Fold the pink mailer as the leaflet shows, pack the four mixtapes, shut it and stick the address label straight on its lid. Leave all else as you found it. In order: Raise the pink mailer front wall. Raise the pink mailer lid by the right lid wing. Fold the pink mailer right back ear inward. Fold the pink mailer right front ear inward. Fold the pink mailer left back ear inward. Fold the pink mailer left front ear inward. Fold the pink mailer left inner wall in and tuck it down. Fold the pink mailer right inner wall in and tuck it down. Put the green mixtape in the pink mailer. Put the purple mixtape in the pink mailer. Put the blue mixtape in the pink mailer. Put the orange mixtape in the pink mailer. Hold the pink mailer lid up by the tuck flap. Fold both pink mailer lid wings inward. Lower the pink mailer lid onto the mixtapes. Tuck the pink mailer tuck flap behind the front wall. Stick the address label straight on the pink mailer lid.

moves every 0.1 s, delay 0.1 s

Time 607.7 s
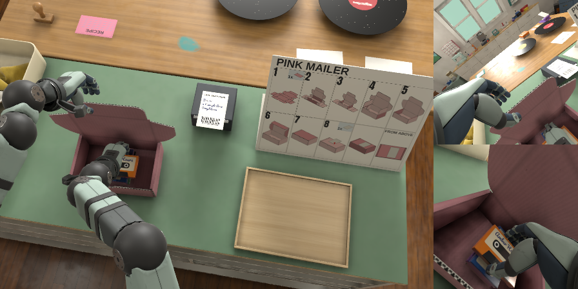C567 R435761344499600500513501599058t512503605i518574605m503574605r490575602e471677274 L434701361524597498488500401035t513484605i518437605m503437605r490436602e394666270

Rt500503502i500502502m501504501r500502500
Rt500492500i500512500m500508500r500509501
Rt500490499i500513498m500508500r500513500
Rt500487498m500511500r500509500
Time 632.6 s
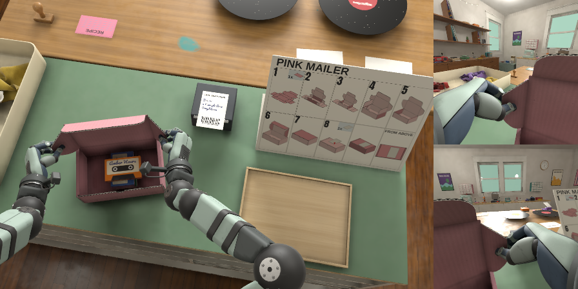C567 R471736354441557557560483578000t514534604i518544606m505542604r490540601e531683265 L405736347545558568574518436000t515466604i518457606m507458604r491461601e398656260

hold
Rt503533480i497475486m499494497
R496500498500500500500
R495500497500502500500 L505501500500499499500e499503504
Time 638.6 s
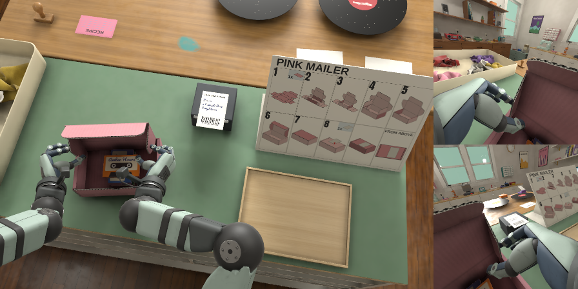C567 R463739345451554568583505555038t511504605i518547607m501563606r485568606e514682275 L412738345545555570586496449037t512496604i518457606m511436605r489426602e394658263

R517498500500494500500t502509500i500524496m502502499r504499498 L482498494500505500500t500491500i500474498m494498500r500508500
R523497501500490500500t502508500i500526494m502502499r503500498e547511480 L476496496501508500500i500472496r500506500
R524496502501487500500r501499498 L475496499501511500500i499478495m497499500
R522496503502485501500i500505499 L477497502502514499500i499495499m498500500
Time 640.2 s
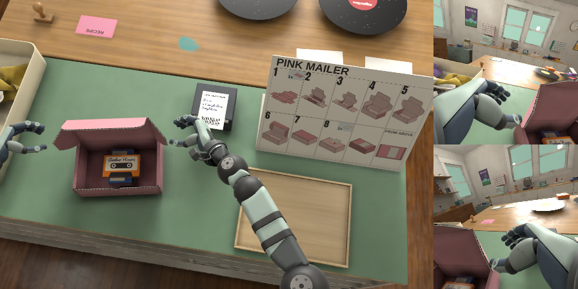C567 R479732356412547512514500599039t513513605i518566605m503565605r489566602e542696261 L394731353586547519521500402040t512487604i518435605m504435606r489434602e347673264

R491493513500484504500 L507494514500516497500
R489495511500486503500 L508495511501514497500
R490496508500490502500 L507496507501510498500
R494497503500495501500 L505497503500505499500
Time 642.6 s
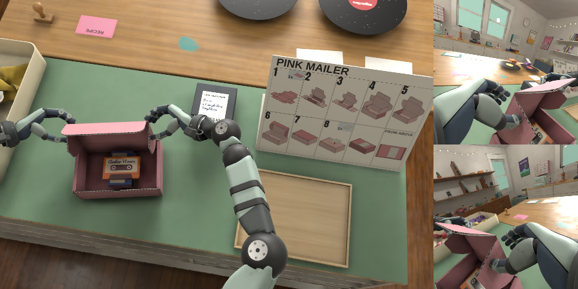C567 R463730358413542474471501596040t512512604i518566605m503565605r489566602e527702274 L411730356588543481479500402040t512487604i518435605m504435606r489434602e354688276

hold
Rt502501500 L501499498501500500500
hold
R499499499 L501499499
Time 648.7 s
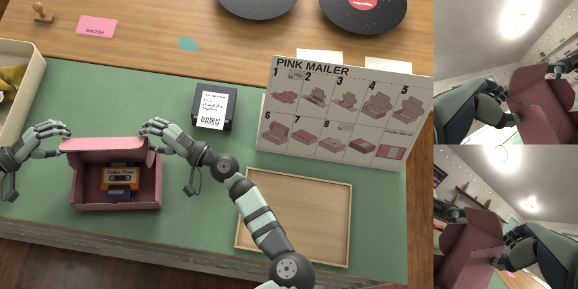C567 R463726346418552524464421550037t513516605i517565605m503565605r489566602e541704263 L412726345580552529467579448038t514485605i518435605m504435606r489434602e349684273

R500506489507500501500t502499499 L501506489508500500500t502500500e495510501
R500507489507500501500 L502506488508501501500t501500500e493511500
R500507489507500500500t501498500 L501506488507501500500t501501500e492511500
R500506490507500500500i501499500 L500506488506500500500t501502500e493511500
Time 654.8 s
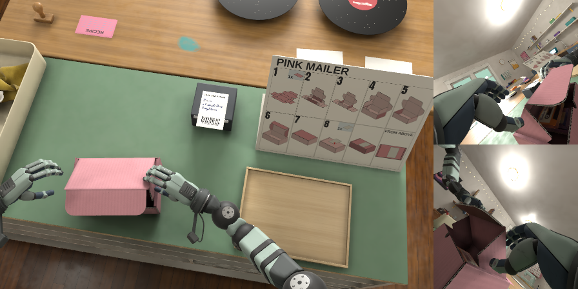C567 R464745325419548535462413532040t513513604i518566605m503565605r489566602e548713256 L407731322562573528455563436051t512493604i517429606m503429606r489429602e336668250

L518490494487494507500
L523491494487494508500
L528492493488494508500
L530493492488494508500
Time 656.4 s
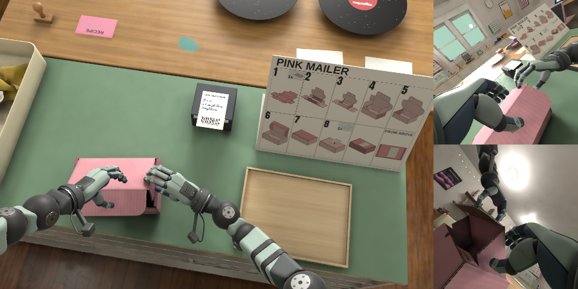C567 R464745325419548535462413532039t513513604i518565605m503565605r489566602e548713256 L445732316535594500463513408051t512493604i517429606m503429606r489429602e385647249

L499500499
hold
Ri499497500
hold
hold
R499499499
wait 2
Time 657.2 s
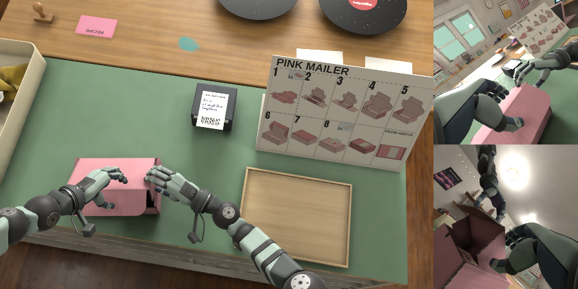C567 R465745325419548535462413532039t513513604i517565605m503565605r489566602e548713256 L445733316535594500463514408051t512493604i517429606m503429606r489429602e385647249

Ri501497499
L498503500501500500500
L498506500502500500500
Ri500498500 L499509499503500500500
L499509498504500500500
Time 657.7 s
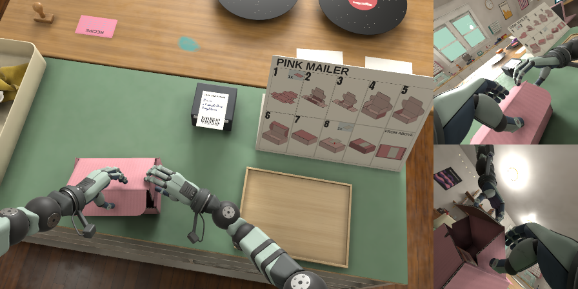C567 R464745325419548535462413532039t513513604i518564605m503565605r489566602e548713256 L444735316535594502463516409051t512493604i517429606m503429606r489429602e385648251

L498508498505500500500
Ri500499500 L498506499507500500500
Ri500501500 L498504500508500500500
L498504500509500500500
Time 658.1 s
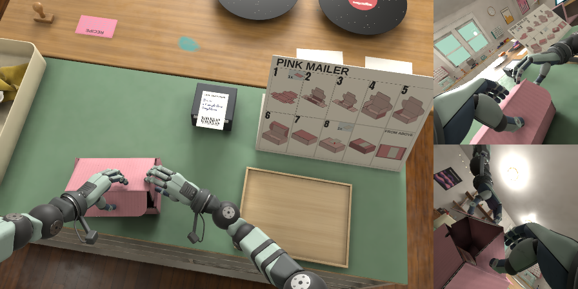C567 R465745325419548535462413532038t513513604i518563605m503565605r489566602e548713256 L444737316534593511463524410051t514493604i517429606m503429606r489429602e387648252

Ri500502500 L499505501510500500500
L499506501510500500500
L499506501508500500500
L498504501506500500500t497498501
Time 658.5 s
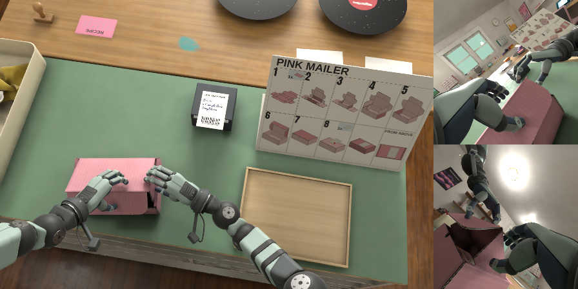C567 R465745325419548535462413532039t513513604i518565605m503565605r489566602e548713256 L444740317534591523463536414052t514494604i517429606m503429606r489429602e389650254

L499502501
hold
Lt498498500
hold
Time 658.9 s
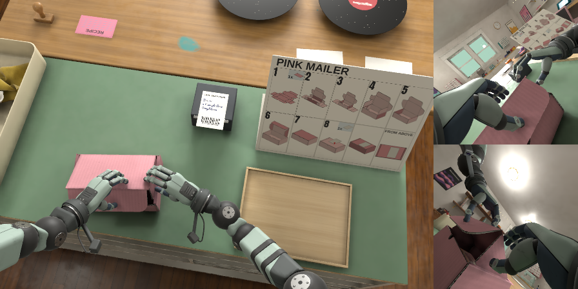C567 R464745325419548535462413532039t513513604i518565605m503565605r489566602e548713256 L444740318534591525463538415051t512493605i517429606m503429606r489429602e389650254

R500499499
R503495500500500499500 Lt499498499
R506491502500499497500
R506491507499496494500 L499500499
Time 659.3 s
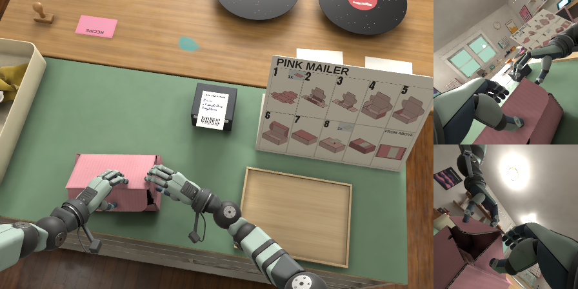C567 R466744325420549534461414532039t513513604i518565605m503565605r489566602e549711255 L444740318534591525463538415051t512492604i517429606m503429606r489429602e389650254

R505493514499494491500
R501495523499493489500
R498497530499492487500 Lt500499500
R496499533499492486500
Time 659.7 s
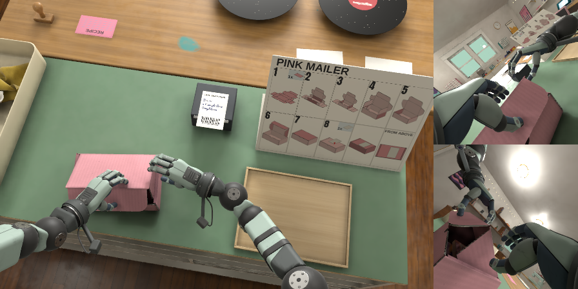C567 R467742334425562525445422528039t513513604i518565605m503565605r489566602e544706261 L444740317534591525463538415050t512492604i517429606m503429606r489429602e389650254

R494500532498492486500
R490501529498491486500
R485504526499491486500 Lt500499500
R479508523499492486500 Lt499500500
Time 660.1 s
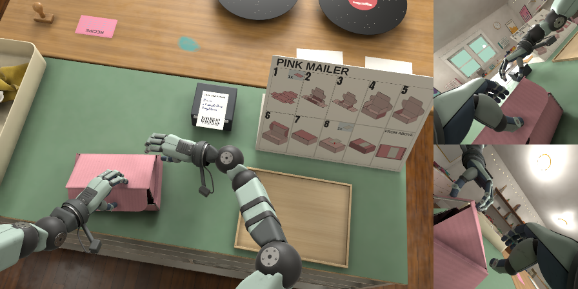C567 R464744347437576515427435521039t513513604i518565605m503565605r489566602e530705273 L444740318534591525463538415050t512492604i517429606m503429606r489429602e389650254

R474511521499492486500 Lt499500500
R473513515499493487500 Lt500500501
R474515510499493488500
R475518505500495491500
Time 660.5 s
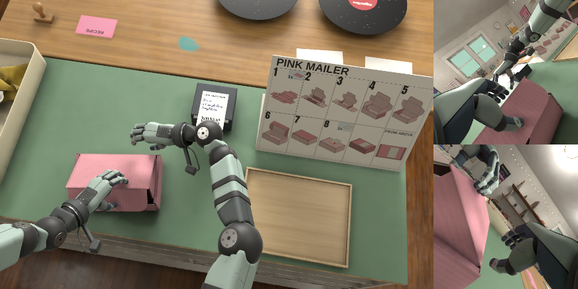C567 R454750354452587506414451513039t513513604i518565605m503565605r489566602e512709282 L444740318534591525463538415051t513492605i517429606m503429606r489429602e389650254

R475521501500497493500
R483520497500498495500 Lt500500499
R490518495500498497500
R497514495 Lt499500499
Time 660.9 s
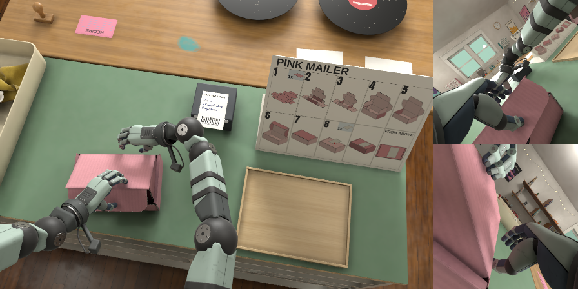C567 R446759354458591504410458510039t513513604i518565605m503565605r489566602e503713284 L444740317534591525463538415051t513492604i517429606m503429606r489429602e389650254

R500509496
R501504497
hold
hold
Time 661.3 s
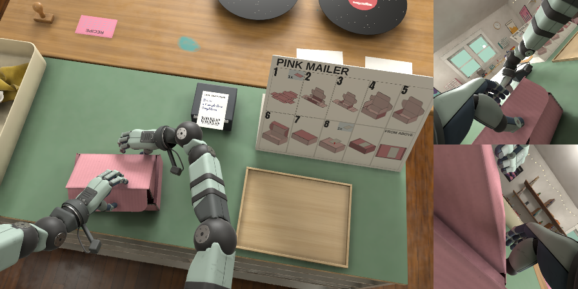C567 R446762354458591504410458509039t513513604i518565605m503565605r489566602e503714284 L444740317534591525463538415051t513493604i517429606m503429606r489429602e389650254

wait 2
R500499497500498500500 L500500500501500500500
R500499497500496500500 L500501500502501500500
R499499497500494500500 L500502501503501500500t499499501
R498499497500493500500 L500503502503501500500
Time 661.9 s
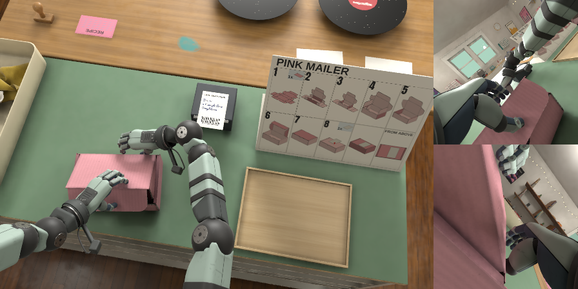C567 R447761353458591502409458505039t513513604i518565605m503565605r489566602e500717284 L444740318534590527462540416052t513493604i517429606m503429606r489429602e389650255

R498499496500495500500 L499504503504501500500
R500500496500497500500 L499504504504501499500
L499503504501500499500t498498500
L500503506498500500500
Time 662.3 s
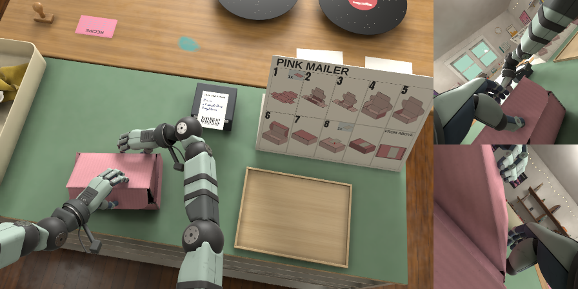C567 R446762353458591499409458500040t513513604i517566605m503565605r489566602e496720284 L444742320535589529461543418052t514494605i517429606m503429606r489429602e389652257

Ri501500501 L500502507496500500500
L500502508494500500500
L500501508493500500500t497496500
Ri501498500 L500501508493500500500t497495499
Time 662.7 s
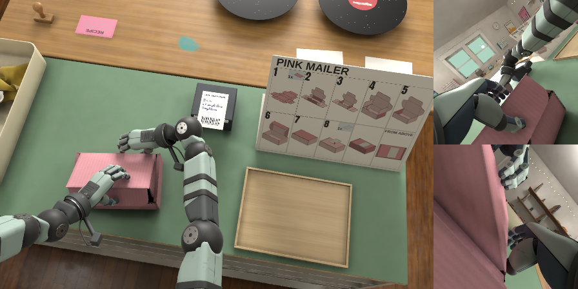C567 R446761353458591499409458500040t513513604i517567606m503565605r489566602e496720284 L444743322535591521461535415054t514496605i517429606m503429606r489429602e388653259

L500501507494500500500t497494499
L499500506495500500500t497493499
Ri502498500 L499499504t498495500m500501500r500501500
Lt499491501i500503500m500502500r500504500
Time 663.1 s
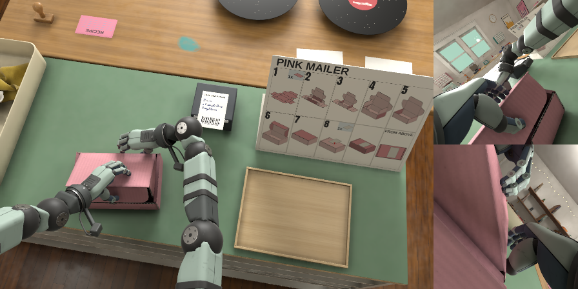C567 R446761353458591499409458500040t513513604i517566606m503565605r489566602e496720284 L444743324535593514461528412054t514496604i517429606m503429605r489429602e387654260

Li500504500r500505500
Lt499491500
Ri501498499
Lr500501500
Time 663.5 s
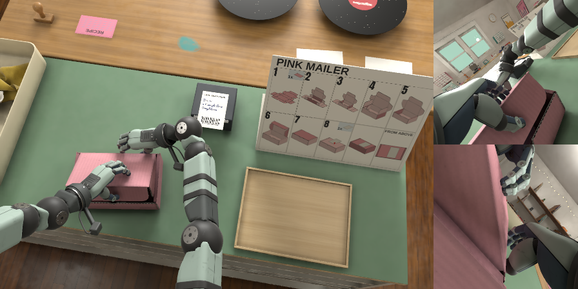C567 R446761353458591499409458500039t513513604i518565605m503565605r489566602e496720284 L444743324535593514461528412052t514494605i518430606m504430606r489433602e387654260

R500499496 L500499501
L500499502
L500499503t498494500i500502500
L500500504t498495500i500501500
L500500504t498496500i500499500
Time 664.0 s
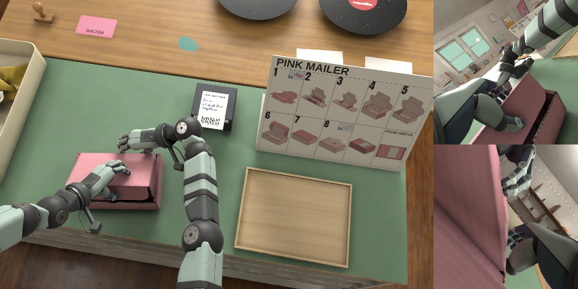C567 R446761353458591500409458500039t513513604i518565605m503565605r489566602e497720284 L444743325535593515461529412051t514495605i518431606m504430606r489434602e387654260

Ri501499501 L500499504t498497500
Ri501500501 Lt499497500m500499500
Lt498497500i500498500m500498500r500495500
Lt498496500i500499500
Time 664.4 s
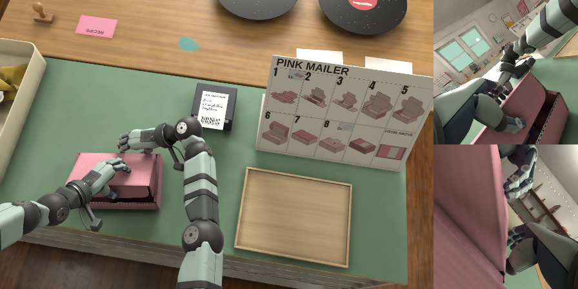C567 R446761353458591500409458500039t513513604i518565606m503565605r489566602e497720284 L444743326535593514461528412053t514496604i518430606m504430606r489434602e387655260

Lt497495500
Lt497494500
L499501499502500500500t497493500
L499502498504500500500t497492500
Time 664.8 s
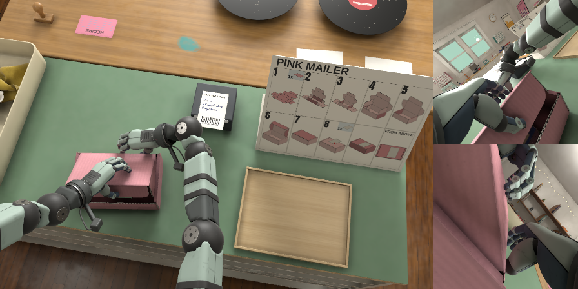C567 R446761353458591500409458500039t513513604i518566606m503565605r489566602e497720284 L444743326535593515461529412055t514496604i518429606m503429605r489429602e387655261

L500504497505500500500t496492500
L500506497507500500500t496493500
L500507497508500500500
L500507497507500500500t497494500
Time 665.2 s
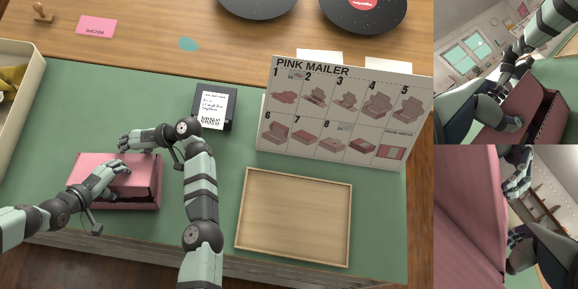C567 R446761353458591500409458500039t513513604i518566606m503565605r489566602e497720284 L444745325535591522461535415051t513493604i518429606m503429605r489429602e388656261

Ri501499499 L500506497507500500500
L500506496507500500500t497495500
L500506497507500500500
L500505498505500500500t497496500
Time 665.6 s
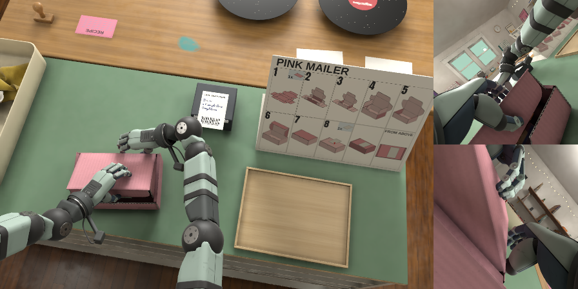C567 R446761353458591500409458500039t513513604i518565605m503565605r489566602e497720284 L444747324535589530461543419050t512491605i518428606m503429606r489429602e390657263

L500502499503500500500
hold
Lt497497500
Ri502500501
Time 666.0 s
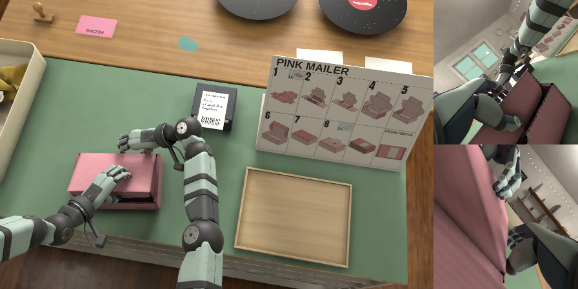C567 R446761353458591500409458500039t513513604i518565605m503565605r489566602e497720284 L444748324535588533461546420051t512492605i518428606m503429605r489429602e390658264

hold
L499500500498500500500
L498500500495500500500
L497499499492500500500t498498499i500501499
Ri501499500 L495499499490500500500i500502499
L495499498488500501500m500502500
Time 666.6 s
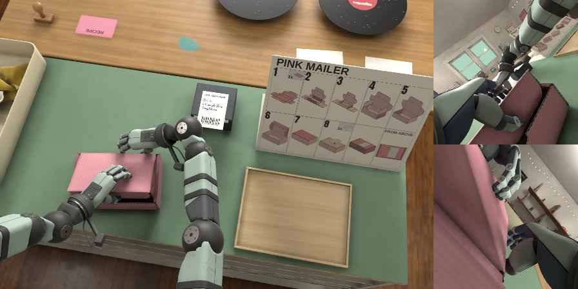C567 R446761353458591499409458500039t513513604i518566606m503565605r489566602e497720284 L444748323535590526461539417053t512493604i518428605m504427605r489429602e388657263

Ri500499500 L496498498487499501500
L497498498487499501500
L497498498488500500500t499495500m499506499
L498499498488500500500t499494500i500503501
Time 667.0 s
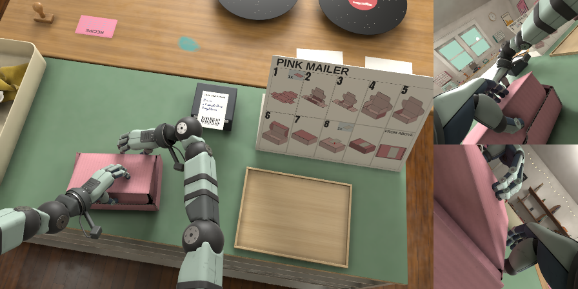C567 R446761353458591499409458500039t513513604i518566606m503565605r489566602e497720284 L443747323535593510461524411055t512494604i518428604m504424606r489428602e386655261

L498501496488500501500m499508499
L499504494489500501500i500500501m499508499
L499507492491500500500t500496500i500499500m499509499
Ri499500500 L499509492m499508500r500502500
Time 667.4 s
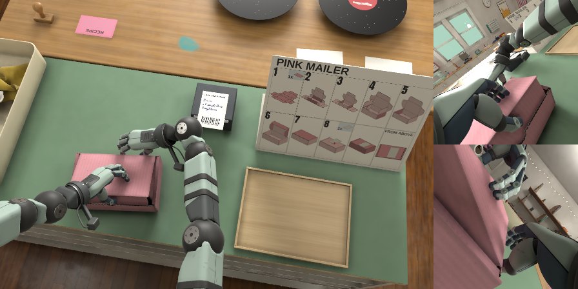C567 R446762353458591499409458500039t513513604i518565606m503565605r489566602e497720284 L443747321535594496461511408049t511491604i518430606m503427605r489427602e385655261

L499511492499500500500t501498501
L500511493501500501500t501502500
L500511493502500500500t501504500m500502500
L500510494503500500500m501500500r500502500
